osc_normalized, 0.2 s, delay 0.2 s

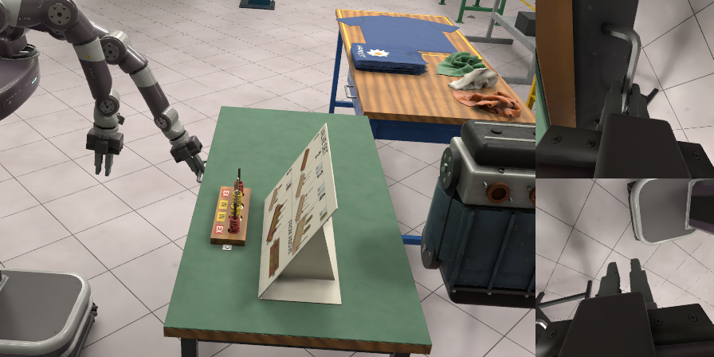R 377 -60 862, -14 0 -99, -99 0 14, 17. L 636 178 740, 52 -3 -86, -86 0 -52, 12. Base. Camera 862 -1528 1732, 0 86 -51, 100 3 6

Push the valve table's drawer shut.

[0.000, 0.000, 0.000, 0.000, 0.000, 0.000, 0.62, 0.011, 0.000, 0.002, 0.000, 0.000, 0.000, 0.86, 0.000, 0.000, 0.000]
